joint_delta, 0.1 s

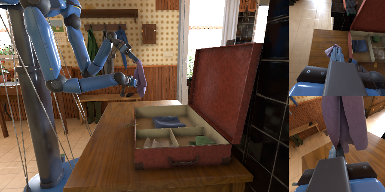R joints -21 -1 97 57 -50 -62, 501 98 187, 41 84 -35, 90 -44 0, 6. L joints -17 7 140 -7 -100 5, 515 113 362, 72 -9 -69, -13 -99 0, 2. Torso joints 705. Base. Camera 505 -1019 388, 5 97 -24, 100 -6 -2

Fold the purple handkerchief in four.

R482479537435527576494 L514486504509511495504 B500500500
